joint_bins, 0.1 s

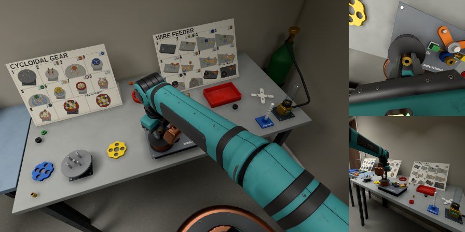R joints -24 -14 117 0 77 167, 470 178 108, 0 0 -100, 60 -80 0, 24. Camera 16 186 734, 64 -10 -76, -22 -97 -6

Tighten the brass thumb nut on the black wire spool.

128 128 128 128 128 128 0
